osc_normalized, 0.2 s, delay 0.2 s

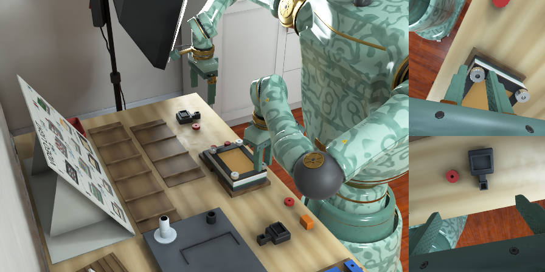R 343 -365 103, 1 -1 -100, 3 -100 1, 108. L 330 -14 67, 1 0 -100, 95 31 1, 28. Base. Camera 869 811 825, -34 -75 -57, -91 42 -1

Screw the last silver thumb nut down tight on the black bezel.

[0.000, 0.000, 0.000, 0.000, 0.000, 0.000, -0.96, 0.004, 0.000, 0.000, -0.012, 0.002, 0.712, 0.48, 0.000, 0.000, 0.000]
